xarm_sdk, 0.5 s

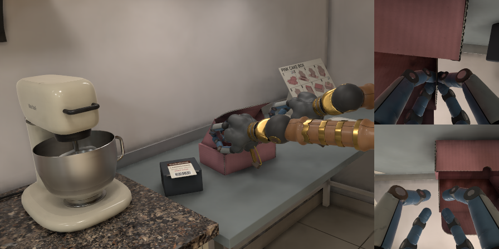R 560 -40 1013, 90 -19 -40, 43 64 64, 40, tips 0 -30 179, 30 0 179, 0 29 179, -29 0 179. L 683 157 988, 96 -11 -27, -14 64 -75, 2, tips 0 11 177, 11 0 177, 1 -10 177, -11 1 175. Base. Camera -85 955 1351, 73 -63 -27, -67 -74 -8
right.set_servo_cartesian([560.0, -39.6, 1013.4, 122.1, 40.5, 100.2])
right.set_gripper_position(173)
right.move_thumb(0.0, -30.1, 178.6)
right.move_index(29.6, -0.3, 178.5)
right.move_middle(-0.2, 29.2, 178.8)
right.move_ring(-29.3, -0.4, 179.1)
left.set_servo_cartesian([682.8, 156.9, 988.0, -109.7, 36.7, -108.5])
left.set_gripper_position(9)
left.move_thumb(0.0, 11.3, 177.1)
left.move_index(10.8, 0.3, 176.8)
left.move_middle(1.2, -10.3, 177.2)
left.move_ring(-11.2, 0.5, 175.5)
base.move(0.0, 0.0, 0.0)

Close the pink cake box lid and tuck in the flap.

right.set_servo_cartesian([531.9, -36.2, 1041.8, 141.3, 32.3, 111.3])
right.set_gripper_position(223)
right.move_thumb(0.0, -35.8, 178.6)
right.move_index(35.9, -0.3, 178.5)
right.move_middle(-0.2, 35.7, 178.8)
right.move_ring(-35.7, -0.4, 179.1)
left.set_servo_cartesian([683.0, 156.8, 987.7, -109.7, 36.6, -108.5])
left.set_gripper_position(0)
left.move_thumb(5.0, -10.4, 162.3)
left.move_index(-17.2, 7.2, 155.8)
left.move_middle(-3.4, 19.5, 154.2)
left.move_ring(1.9, -3.4, 167.5)
base.move(-0.2, 0.0, 0.0)
